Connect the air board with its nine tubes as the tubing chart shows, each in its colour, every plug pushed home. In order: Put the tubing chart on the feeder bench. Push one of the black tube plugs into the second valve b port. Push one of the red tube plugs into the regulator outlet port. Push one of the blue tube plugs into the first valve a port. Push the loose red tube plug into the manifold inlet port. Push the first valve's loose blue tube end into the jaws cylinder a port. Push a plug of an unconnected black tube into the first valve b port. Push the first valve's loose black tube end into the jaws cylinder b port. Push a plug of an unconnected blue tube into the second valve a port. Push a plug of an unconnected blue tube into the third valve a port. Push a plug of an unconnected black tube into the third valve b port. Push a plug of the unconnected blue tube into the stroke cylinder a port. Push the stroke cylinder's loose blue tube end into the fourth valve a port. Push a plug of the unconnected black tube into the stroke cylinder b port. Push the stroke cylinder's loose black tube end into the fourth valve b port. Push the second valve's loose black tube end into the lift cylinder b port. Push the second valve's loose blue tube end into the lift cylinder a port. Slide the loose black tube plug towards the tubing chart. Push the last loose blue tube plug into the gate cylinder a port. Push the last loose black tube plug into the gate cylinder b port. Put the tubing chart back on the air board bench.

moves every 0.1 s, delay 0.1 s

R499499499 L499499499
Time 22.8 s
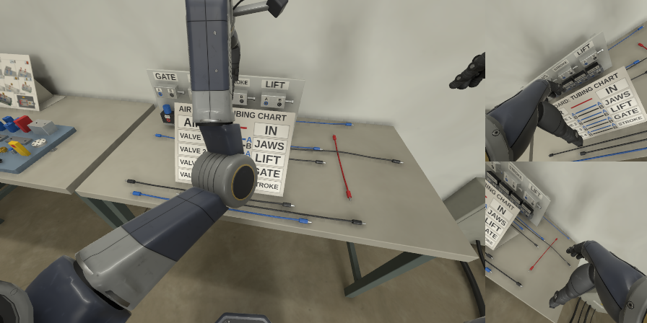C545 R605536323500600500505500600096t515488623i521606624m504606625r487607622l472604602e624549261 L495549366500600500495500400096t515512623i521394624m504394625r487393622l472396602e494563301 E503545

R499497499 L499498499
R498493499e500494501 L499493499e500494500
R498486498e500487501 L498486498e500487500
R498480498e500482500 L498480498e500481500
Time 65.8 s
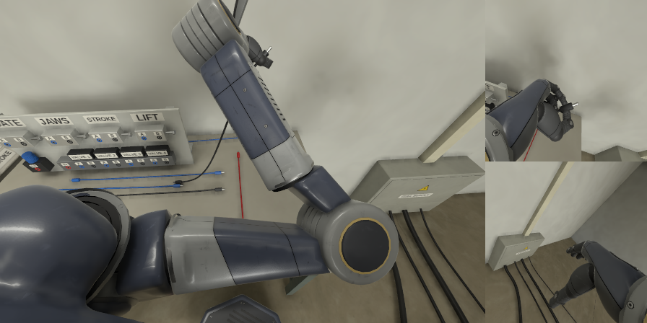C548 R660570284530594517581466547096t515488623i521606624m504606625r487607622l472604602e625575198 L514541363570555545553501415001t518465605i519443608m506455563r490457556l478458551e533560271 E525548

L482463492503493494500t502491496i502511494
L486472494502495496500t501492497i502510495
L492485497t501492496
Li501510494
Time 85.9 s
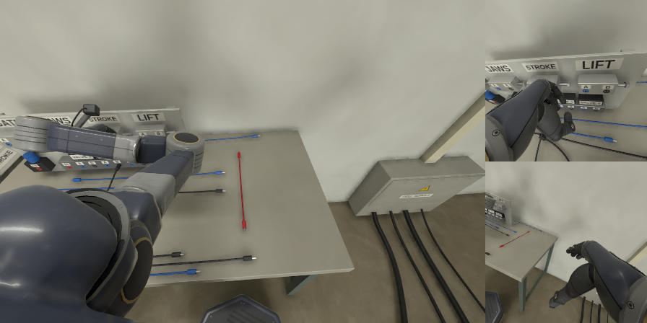C548 R647559254460589520489474596096t515488623i521606624m504606625r487607622l472604602e623567187 L402607362538590522549500413009t518470606i518435608m506457574r490460566l479461559e465583330 E525548

B478534521
B473542526
B469547529
B467549530
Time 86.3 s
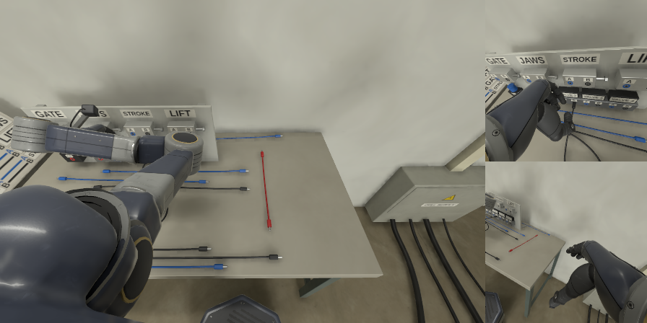C548 R646558254460590520489474596096t515488623i521606624m504606625r487607622l472604602e625567186 L401608362538590522549500413009t518470606i518435608m506457574r490460566l479461559e469583331 E525548

B468547529
B471542527
B476535523
B483526517
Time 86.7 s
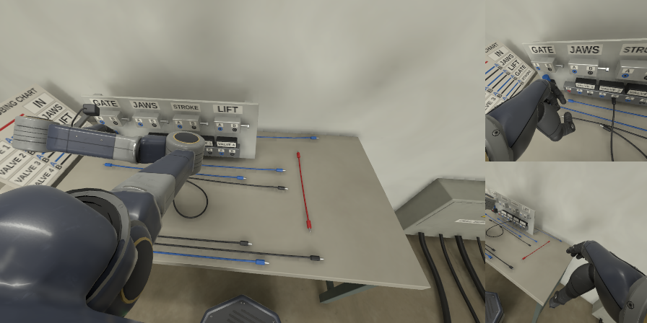C548 R648558254460590520489474596096t515488623i521606624m504606625r487607622l472604602e627567187 L403608362539590522549500413009t518470606i518435608m506457574r490460566l479461559e470583331 E525548

R504502499 B491515510
hold
hold
hold
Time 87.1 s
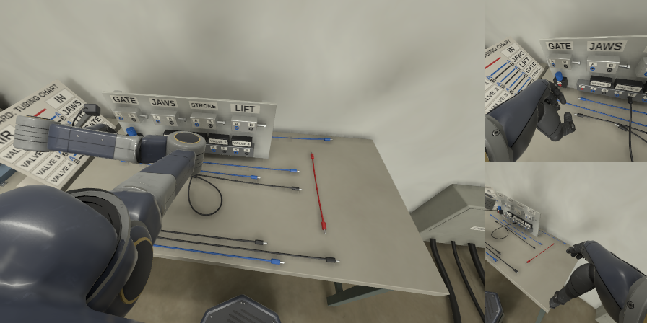C548 R648558254461590520489474596096t515488623i521606624m504606625r487607622l472604602e625567188 L403608363539590522549500413009t518470606i518435608m506457574r490460566l479461559e468583330 E525548

hold
hold
hold
hold
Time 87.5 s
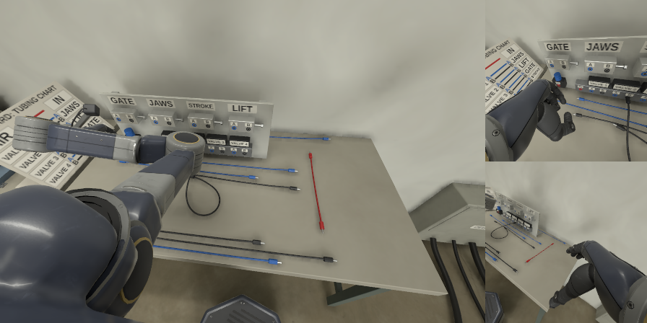C548 R647558254460590520489474596096t515488623i521606624m504606625r487607622l472604602e623567187 L402607362538590522549500413009t518470606i518435608m506457574r490460566l479461559e465583330 E525548

hold
hold
hold
L511503496500505500500
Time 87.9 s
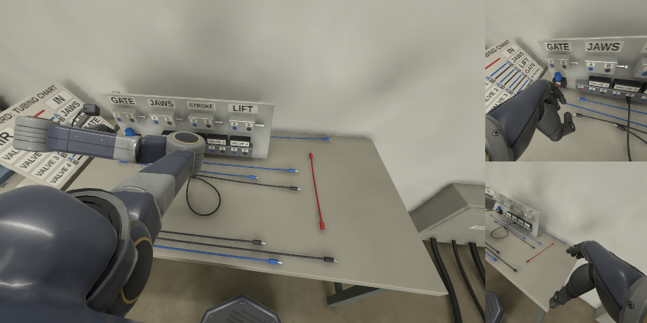C548 R647559254460590520489474596096t515488623i521606624m504606625r487607622l472604602e623567187 L402607362538590522549500413009t518470606i518435608m506457574r490460566l479461559e465583330 E525548

L525507493500510500500
L537510491501514501500
L545510490501517501500e526512490
L548511489500518500500e528510489
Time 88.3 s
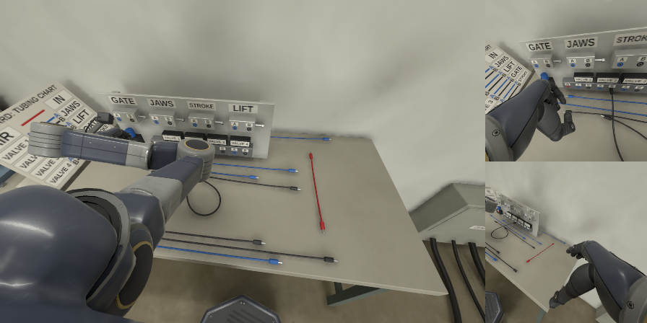C548 R647558254460590520489474596096t515488623i521606624m504606625r487607622l472604602e623567187 L416611359540590516534501406009t518470606i518435608m506457574r490460566l479461559e471587328 E525548

L549513489500518500500
L549513489501519500500
L548512489500519500500e531508483
L548512488500518500500e536496485
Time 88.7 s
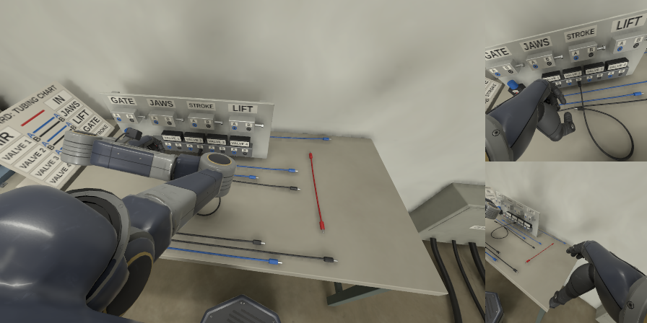C548 R647558254460590520489474596096t515488623i521606624m504606625r487607622l472604602e623567187 L438617354542591504506502400009t518470606i518435608m506457574r490460566l479461559e484593321 E525548

L550513488500519500500e539492483
L551514489500519501500e536497477
L550514489500518501500e533504471
L549513489500518500500e529507468
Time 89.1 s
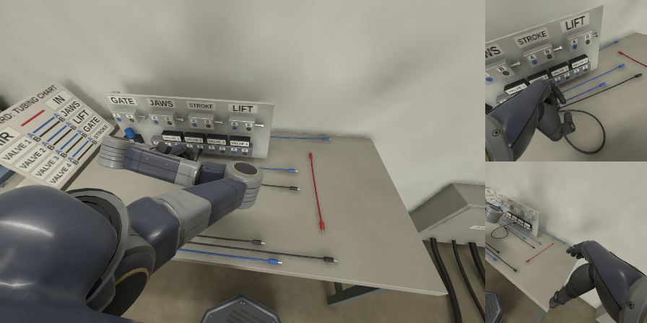C548 R647558254460590520489474596096t515488623i521606624m504606625r487607622l472604602e623567187 L458622350541591494480502402009t518470606i518435608m506457574r490460566l479461559e500592313 E525548

L549512488501519500500e526506467
L548513488501519500500e524505466
L548514489500518500500e521504466
L549513490500518500500e519503466
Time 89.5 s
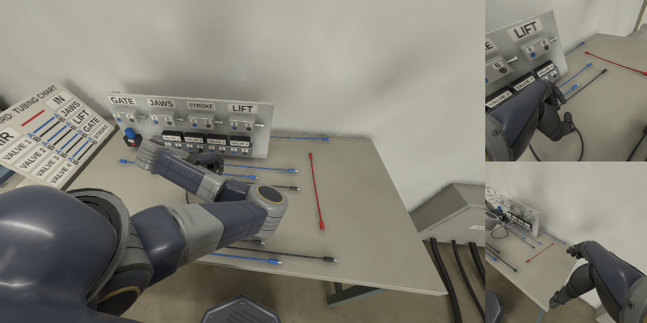C548 R647558254460590520489474596096t515488623i521606624m504606625r487607622l472604602e623567187 L481628344536592484453503412009t518470606i518435608m506457574r490460566l479461559e513595298 E525548

L549512490500518500500e516502467
L549511490501518501500e513501469
L549511489501518501500e510501471
L549513489501518500500e507501474
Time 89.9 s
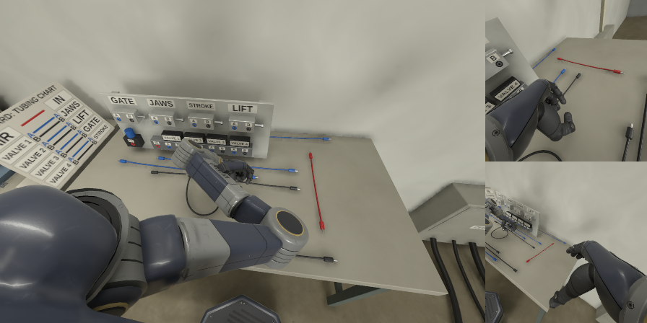C548 R647558254460590520489474596096t515488623i521606624m504606625r487607622l472604602e623567187 L506634339528592474428502431009t518470606i518435608m506457574r490460566l479461559e520595283 E525548

L548515490501518500500e505501478
L549514489500518500500e504500482
L551512489500518500500e504499485
L551511488501518500500e503499488
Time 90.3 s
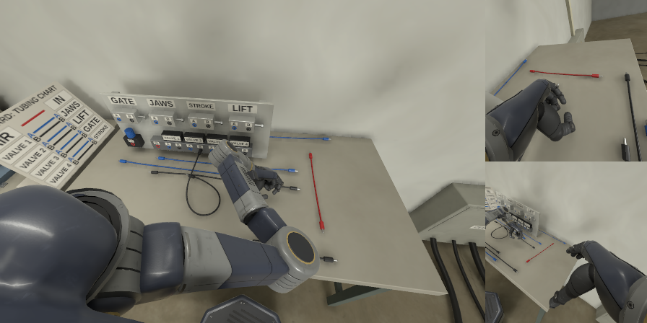C548 R647558254460590520489474596096t515488623i521606624m504606625r487607622l472604602e623567187 L528641334519592467411502454009t518470606i518435608m506457574r490460566l479461559e522596273 E525548

L551511488501518501500e502498492
L550511488501518501500e502497498
L549511489501518500500e502496503
L549512490501517500500e501496509
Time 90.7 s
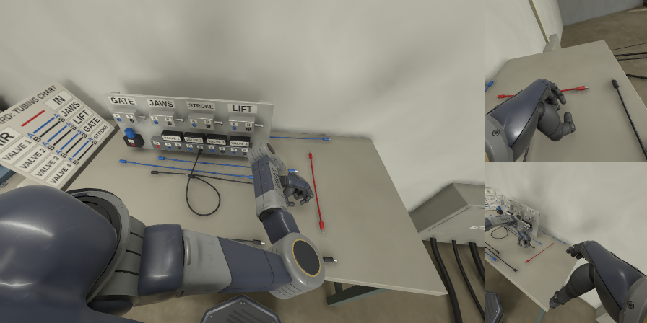C548 R647559254460590520489474596096t515488623i521606624m504606625r487607622l472604602e623567188 L551646328507593464402500482009t518470606i518435608m506457574r490460566l479461559e523595270 E525548

L547512491501517500500e500495514
L538509492501514499500e500494515
L527506493501510499500
L513502496
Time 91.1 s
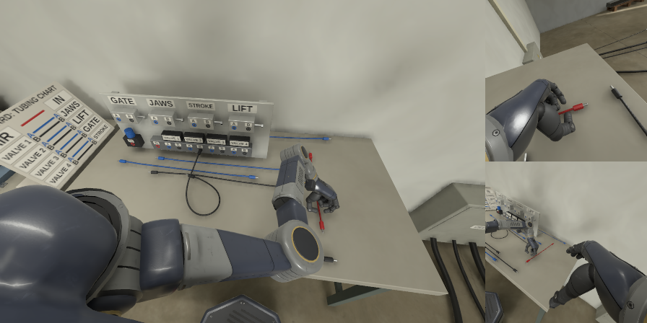C548 R647558254460590520489474596096t515488623i521606624m504606625r487607622l472604602e622567187 L570651324497593464400500506009t518470606i518435608m506457574r490460566l479461559e523593275 E525548

L502500499
L499499499500500499500
hold
L498499500500500500500
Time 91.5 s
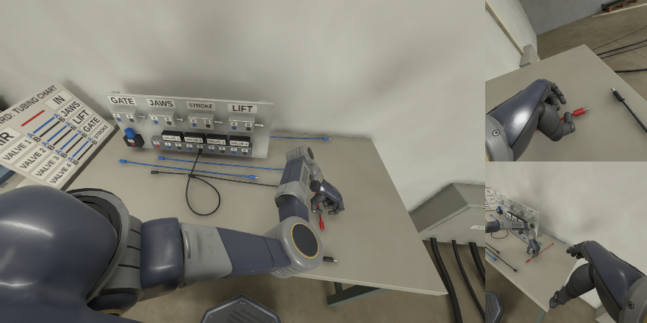C548 R647558254460590520489474596096t515488623i521606624m504606625r487607622l472604602e623567187 L573652323497593464400500509009t518470606i518435608m506457574r490460566l479461559e523592277 E525548

L498502499t500502500i500498500
L499512495500501500500
L499522490
L498522490501501500500
L498518491
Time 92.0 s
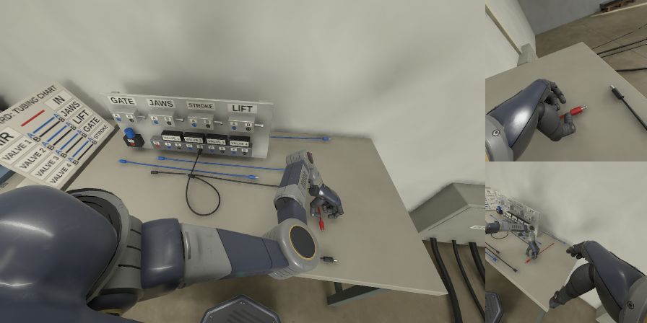C548 R647558254460590520489474596096t515488623i521606624m504606625r487607622l472604602e623567187 L573656322496593464400500510012t518472606i518434608m506457575r490460566l479461559e522595276 E525548

L499514493
L498512495
L498506497
hold
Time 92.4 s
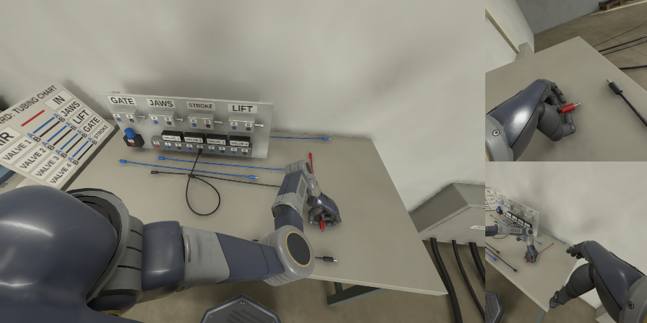C548 R647558254460590520489474596096t515488623i521606624m504606625r487607622l472604602e623567187 L573664318496593465401500510012t518472606i518433608m506457575r490460566l479461559e520598275 E525548

hold
Lt500495500i500505500
hold
hold
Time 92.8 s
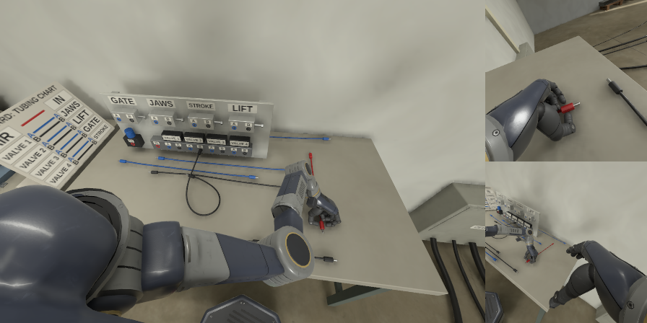C548 R647558254460590520489474596096t515488623i521606624m504606625r487607622l472604602e623567188 L573664318496594465401500510009t518470606i518436608m506457575r490460566l479461559e520598274 E525548

Li501505500
hold
Lt499499500i500504500
Lt500499499i500503499m500500499
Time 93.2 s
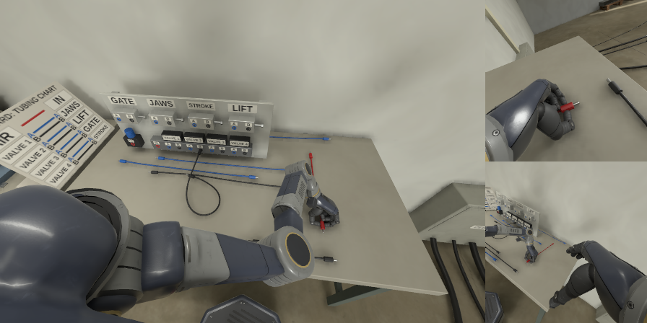C548 R647558254460590520489474596096t515488623i521606624m504606625r487607622l472604602e623567188 L573664318496594465401500510004t518467606i519440608m506457574r490460566l479461559e520598274 E525548

Lt501490495i502510494m500500497r500500498l500500498
L498501500t502482490i504517489r500500497
Lt502480488i504518488m500500497l501500497e493509503
Lt502483492i503516492m500500497r500500497e487517503
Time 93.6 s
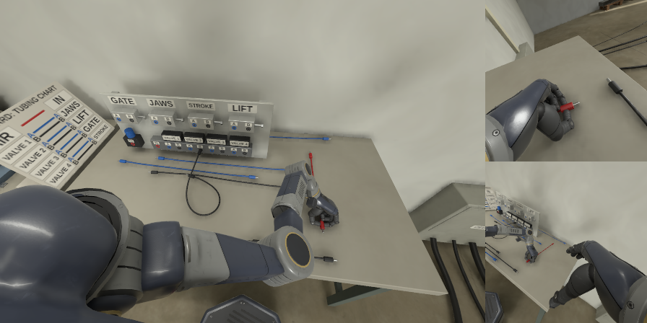C548 R647558254460590520489474596096t515488623i521606624m504606625r487607622l472604602e623567187 L573665318496594465401500510001t518466605i519442606m506457572r490460564l479461558e520598274 E525548

Lt501488495i502512495m500500497r500500497l501499497e487517504
Lt502486494i503513494m500500497e486516505
Lt502483491i503515491m500500497r500500497l500500498e485516506
Lt502481489i504517489m500500497r500500497l500500498e485515507
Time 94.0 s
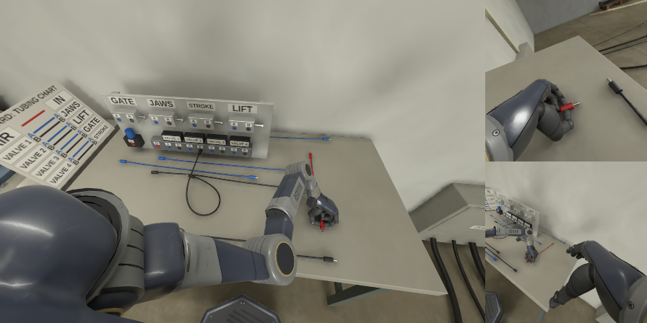C548 R647559254460590520489474596096t515488623i521606624m504606625r487607622l472604602e623568187 L573665318496594465401500510001t518466606i518442607m506457569r490460561l479460555e514606275 E525548

Lt502479487i504519487m500500497l500500498e485513508
Lt503480487m500500497r500499498l500499498e486511508
Lt503480488m500499498e486510509
Li504519488m500499498r499499498l500499499e485510510
